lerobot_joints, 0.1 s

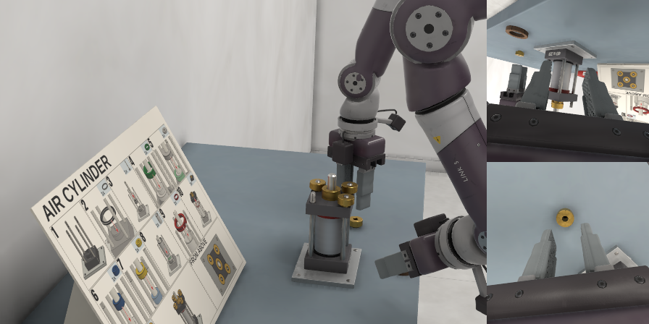R joints -2 55 33 69 1 23 -60, 483 -171 59, -1 0 -100, -88 47 1, 35. L joints 4 52 64 95 -32 -80 -20, 350 90 80, 66 -48 -58, 59 81 0, 42. Torso joints 889. Base. Camera 173 1162 633, 34 -87 -35, -93 -37 1
{"right_j1.pos": -2.3, "right_j2.pos": 55.3, "right_j3.pos": 33.2, "right_j4.pos": 69.5, "right_j5.pos": 0.5, "right_j6.pos": 22.7, "right_j7.pos": -59.8, "right_grip.pos": 37, "left_j1.pos": 3.6, "left_j2.pos": 51.9, "left_j3.pos": 64.2, "left_j4.pos": 95.2, "left_j5.pos": -32.1, "left_j6.pos": -80.3, "left_j7.pos": -19.6, "left_grip.pos": 45, "t1.pos": 888.8, "forward.pos": 0.0, "left.pos": 0.0, "turn_left.pos": 0.0}

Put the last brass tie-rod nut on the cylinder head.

{"right_j1.pos": -2.0, "right_j2.pos": 56.8, "right_j3.pos": 33.5, "right_j4.pos": 68.5, "right_j5.pos": 0.0, "right_j6.pos": 21.5, "right_j7.pos": -61.3, "right_grip.pos": 37, "left_j1.pos": 3.7, "left_j2.pos": 52.0, "left_j3.pos": 64.2, "left_j4.pos": 95.1, "left_j5.pos": -32.1, "left_j6.pos": -80.4, "left_j7.pos": -19.7, "left_grip.pos": 45, "t1.pos": 888.9, "forward.pos": 0.0, "left.pos": 0.0, "turn_left.pos": 0.0}
